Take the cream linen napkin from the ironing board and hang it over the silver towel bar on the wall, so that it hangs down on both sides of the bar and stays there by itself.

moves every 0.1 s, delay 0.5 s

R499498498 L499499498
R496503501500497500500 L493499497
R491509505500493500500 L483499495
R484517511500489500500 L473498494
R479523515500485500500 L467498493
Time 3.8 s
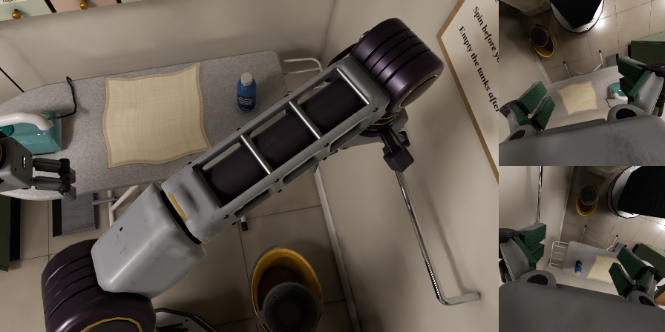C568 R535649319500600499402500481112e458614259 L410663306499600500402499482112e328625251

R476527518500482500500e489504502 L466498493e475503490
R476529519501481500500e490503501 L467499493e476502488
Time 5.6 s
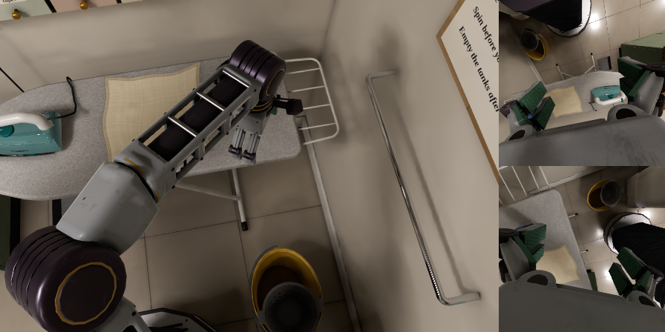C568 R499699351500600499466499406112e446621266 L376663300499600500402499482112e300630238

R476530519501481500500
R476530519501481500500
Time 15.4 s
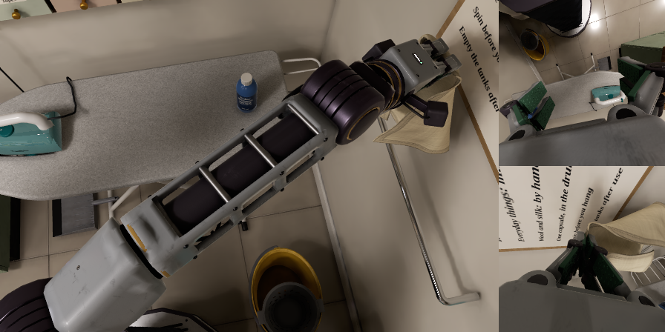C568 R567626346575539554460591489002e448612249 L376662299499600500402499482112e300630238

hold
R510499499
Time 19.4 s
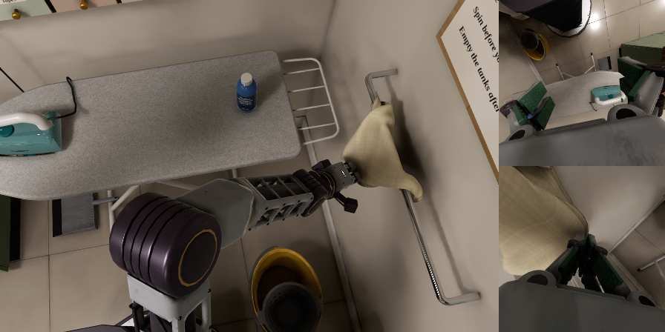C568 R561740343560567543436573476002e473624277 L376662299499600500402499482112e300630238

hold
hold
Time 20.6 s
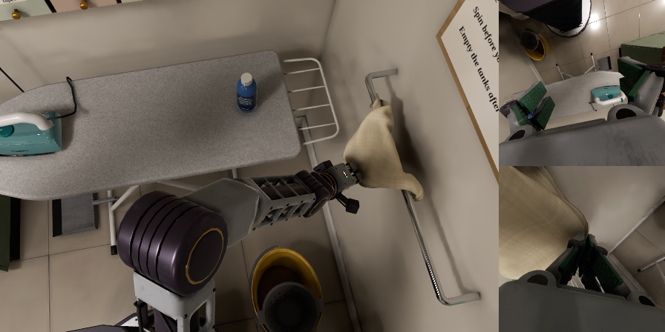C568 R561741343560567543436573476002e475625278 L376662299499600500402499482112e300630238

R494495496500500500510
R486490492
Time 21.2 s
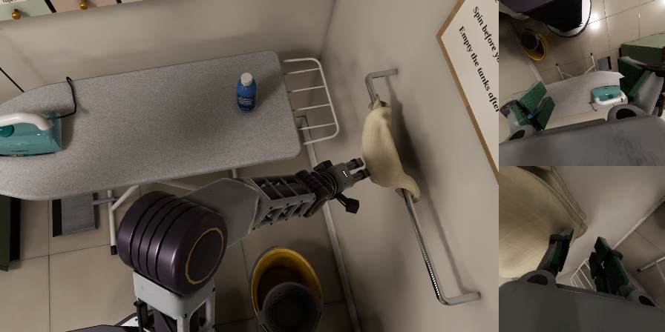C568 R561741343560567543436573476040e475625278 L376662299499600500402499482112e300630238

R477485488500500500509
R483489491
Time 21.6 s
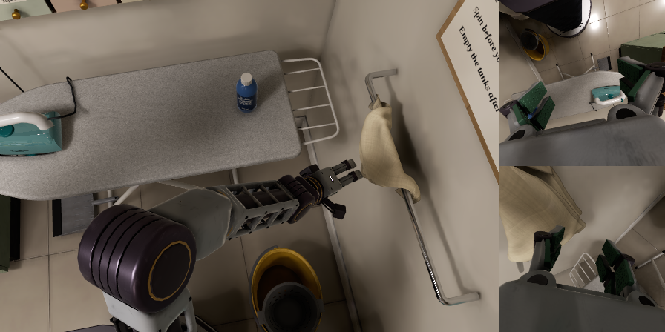C568 R553736339560567543436573476067e466621272 L376662299499600500402499482112e300630238

R499498499
hold
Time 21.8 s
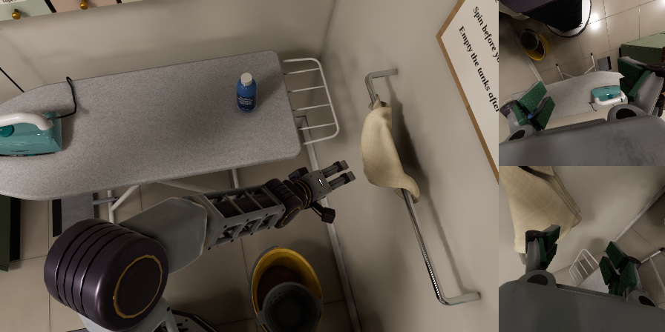C568 R545731335560567543436573476082e459619268 L375662299499600500402499482112e300630238

hold
hold
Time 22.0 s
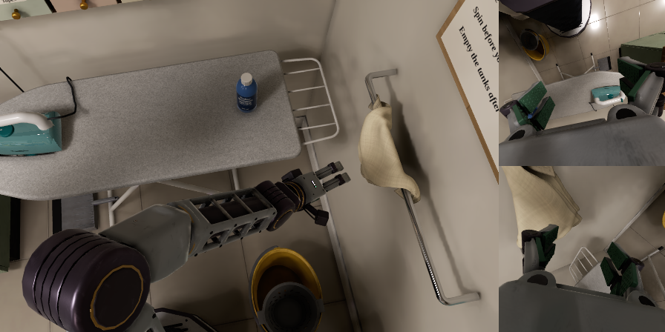C568 R542730333560567543436573476084e454618265 L375662299499600500402499482112e300630238

hold
hold
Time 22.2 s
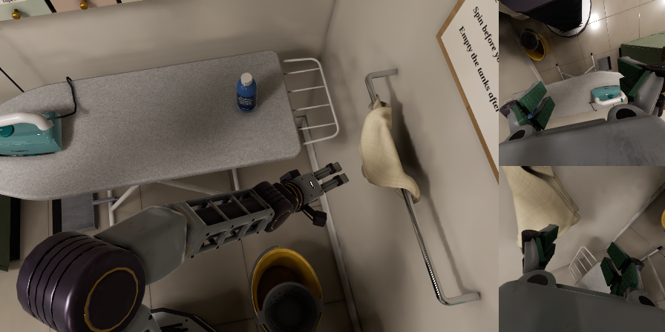C568 R542729333560567543436573476084e453618264 L376662299499600500402499482112e300630238

hold
hold
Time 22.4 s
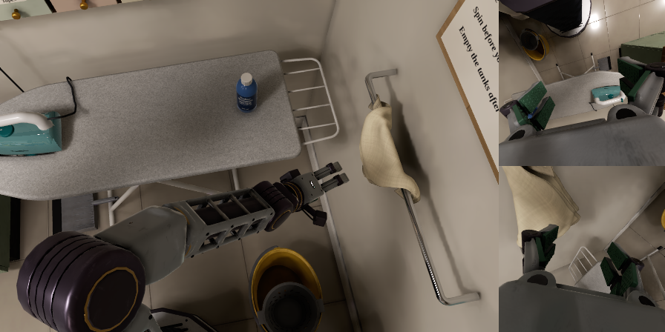C568 R542730333560567543436573476084e452618264 L376662299499600500402499482112e300630238

hold
hold
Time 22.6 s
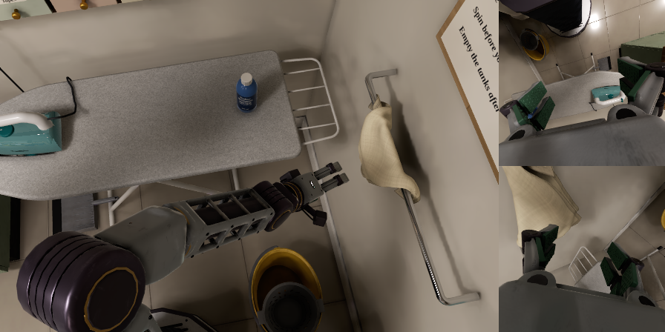C568 R541729333560567543436573476084e452618264 L376662299499600500402499482112e300630238

hold
hold
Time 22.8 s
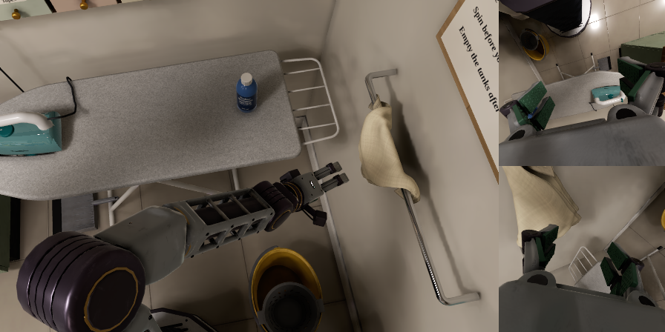C568 R541729333560567543436573476084e452618264 L376662299499600500402499482112e300630238

hold
hold
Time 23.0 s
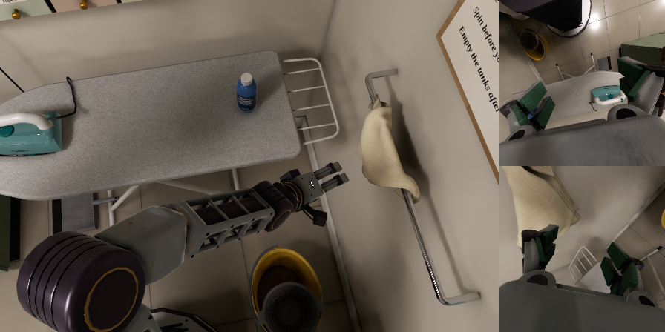C568 R541729333560567543436573476084e452618264 L376662299499600500402499482112e300630238

hold
hold
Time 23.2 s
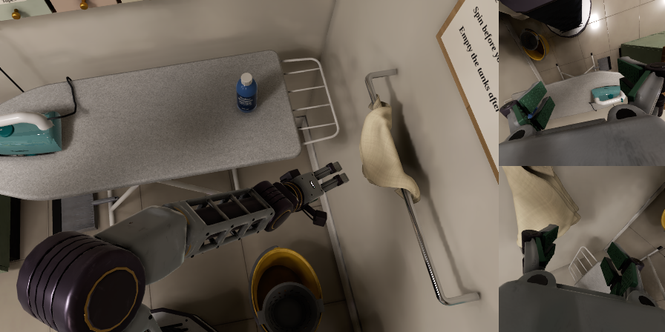C568 R541730333560567543436573476084e452618264 L376662299499600500402499482112e300630238

hold
hold
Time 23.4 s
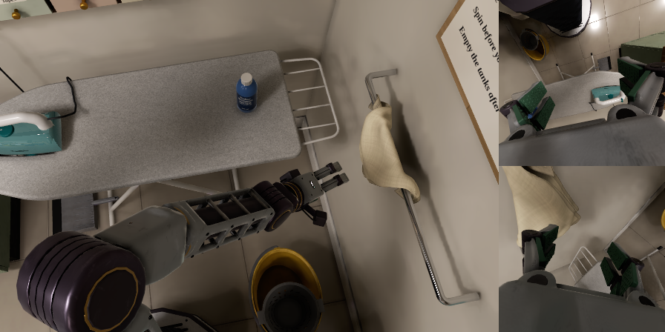C568 R541729333560567543436573476084e452618264 L376662299499600500402499482112e300630238

hold
hold
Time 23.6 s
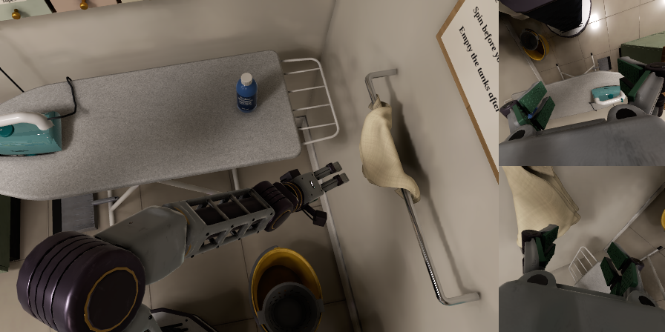C568 R541730333560567543436573476084e452618264 L376662299499600500402499482112e300630238

hold
hold
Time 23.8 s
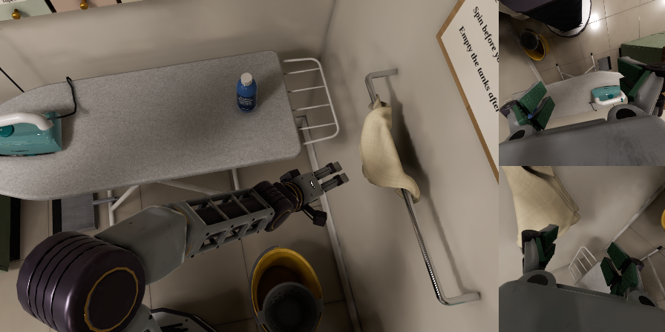C568 R541730333560567543436573476084e452618264 L376662299499600500402499482112e300630238

hold
hold
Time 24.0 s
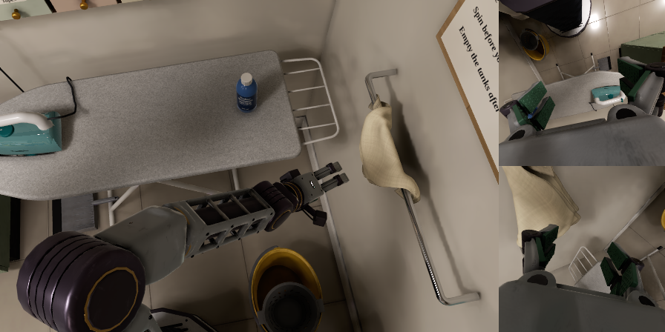C568 R541730333560567543436573476084e452618264 L376662299499600500402499482112e300630238

done
